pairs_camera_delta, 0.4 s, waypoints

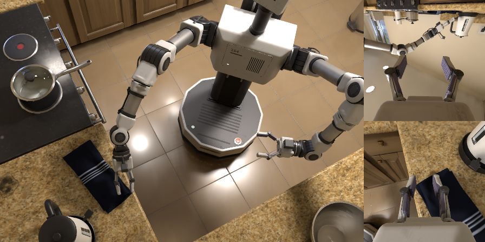R -219 264 1342, 6 97 23, -95 13 -27, 38. L 312 94 1402, -99 -12 -3, -9 90 -42, 77. Camera 2317, 8 -42 -91

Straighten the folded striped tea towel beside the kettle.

R: position x=-13 y=-19 z=+14 rotation rx=+2.0 ry=+4.3 rz=-6.3 | L: position x=-1 y=+0 z=+0 rotation rx=+0.0 ry=-0.1 rz=+0.0
